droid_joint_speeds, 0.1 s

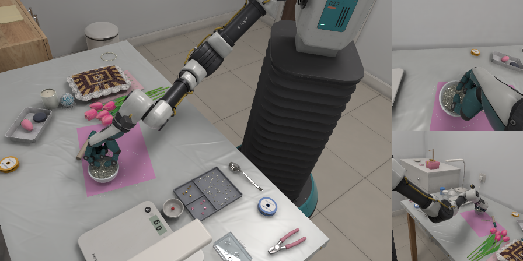R joints 24 37 60 7 -48 82, 539 -626 43, 46 9 -88, 20 -98 0, 3, tips 17 33 107, 18 58 108, 7 43 69, -9 41 61, -22 40 56. Torso joints 321. Camera 1093 -305 817, -71 -7 -70, -17 98 8

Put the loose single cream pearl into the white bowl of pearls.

[-0.46, 0.36, 1.03, 0.22, -0.59, 0.35, 0.82, 0.000, -0.011, 0.013, 0.004, 0.020, 0.001, 0.000, 0.000, 0.000, 0.000, -0.010, 0.012, 0.009, -0.010, 0.012, 0.000]
